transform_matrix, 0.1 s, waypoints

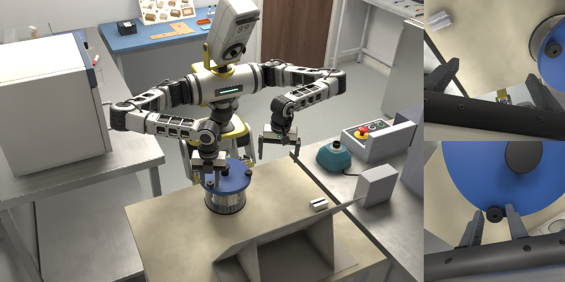R 427 -196 150, 0 0 -100, 43 90 0, 36. L 430 57 187, 0 0 -100, -50 -86 0, 110. Base. Camera 1375 -502 1061, -76 26 -59, 34 94 -3
right matrix: -0.902 0.432 -0.001 0.427 0.432 0.902 -0.001 -0.196 0.000 -0.001 -1.000 0.150; gripper: 0.036
left matrix: 0.864 -0.504 0.000 0.430 -0.504 -0.864 0.000 0.057 0.000 0.000 -1.000 0.187; gripper: 0.110
base: 0.000 0.000 0.000

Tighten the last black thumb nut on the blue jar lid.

right matrix: -0.999 -0.054 -0.001 0.428 -0.054 0.999 -0.001 -0.196 0.001 -0.001 -1.000 0.150
left matrix: 0.864 -0.503 0.000 0.431 -0.503 -0.864 0.000 0.057 0.000 0.000 -1.000 0.188
